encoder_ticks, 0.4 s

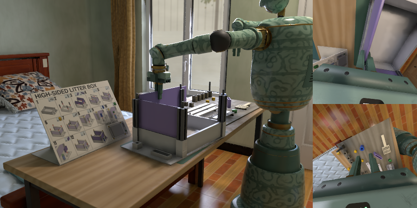R joints 112 46 -97 98 -115 114 -75, 481 -234 1134, 0 0 -100, -100 0 0, 24. L joints 99 101 -105 83 118 -94 -69, 285 666 977, -1 1 -100, -99 -16 0, 5. Torso joints 373. Base. Camera -746 1544 1265, 75 -62 -23, -64 -77 0
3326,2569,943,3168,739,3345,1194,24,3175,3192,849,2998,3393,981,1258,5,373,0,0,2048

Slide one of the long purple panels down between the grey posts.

3326,2569,943,3169,739,3345,1194,24,3166,3187,833,2992,3387,1014,1242,0,373,0,0,2048
